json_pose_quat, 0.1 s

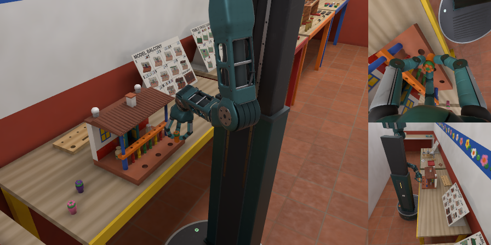R 2 -242 98, 5 -21 -98, 73 67 -11, 23, tips 0 -19 152, 16 9 152, -19 11 152. Base. Camera 692 484 774, -60 -60 -53, -71 71 0
{"arm": {"position": [0.002, -0.242, 0.098], "rotation": [0.062, 0.395, 0.913, -0.086], "gripper": 0.023, "thumb": [0.000, -0.019, 0.152], "index": [0.016, 0.009, 0.152], "middle": [-0.019, 0.011, 0.152]}, "base": [0.000, 0.000, 0.000]}

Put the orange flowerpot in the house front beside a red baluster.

{"arm": {"position": [0.002, -0.254, 0.091], "rotation": [0.063, 0.395, 0.913, -0.085], "gripper": 0.008, "thumb": [0.000, -0.014, 0.150], "index": [0.010, 0.005, 0.149], "middle": [-0.013, 0.006, 0.149]}}
